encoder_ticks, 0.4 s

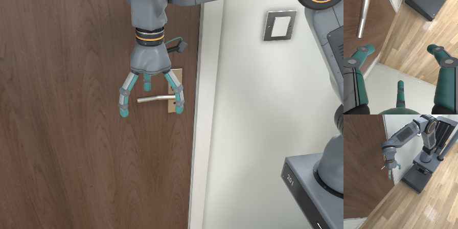R joints 13 25 78 -26 90 -128, 567 -114 1097, 2 0 -100, 2 100 0, 126, tips 0 -71 147, 61 35 147, -61 35 147. Torso joints 480. Camera 642 566 1532, -15 -81 -57, -98 18 1
2195,2335,2934,1748,3075,588,126,0,-71,147,61,35,147,-61,35,147,480

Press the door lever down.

2217,2259,3081,1869,2827,775,98,0,-61,146,46,27,147,-46,27,147,480
